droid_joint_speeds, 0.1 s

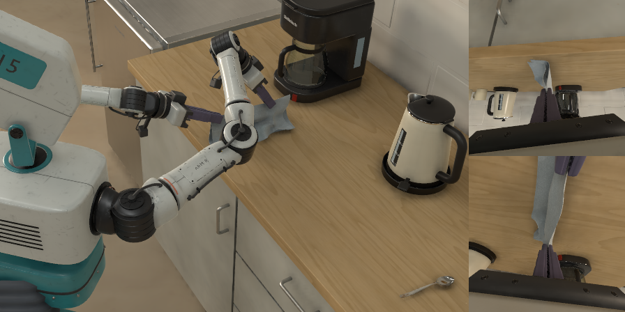R joints 95 34 -75 60 -128 98 -116, 669 -408 963, 33 -43 -84, 74 67 -5, 2. L joints 96 -6 -93 77 -130 39 -117, 558 -283 962, 55 -70 -46, 73 67 -14, 3. Torso joints 236. Camera -941 -681 2126, 75 17 -64, 25 -97 3

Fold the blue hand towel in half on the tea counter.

[-0.16, -0.32, -0.10, -0.36, -0.08, -0.30, 0.00, 0.98, -0.24, 0.16, -0.10, -0.06, -0.18, -0.23, 0.04, 0.98, 0.000]
